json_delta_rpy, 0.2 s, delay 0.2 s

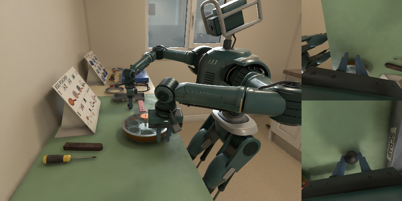R 499 -248 25, 0 0 -100, 1 -100 0, 37. L 399 309 134, -2 -26 -97, 100 -9 0, 22. Base. Camera 522 859 514, -13 -91 -38, -99 14 0

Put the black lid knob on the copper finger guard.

{"right": {"position": {"x": 1.6, "y": 1.1, "z": 21.9}, "grip": 0.00}}
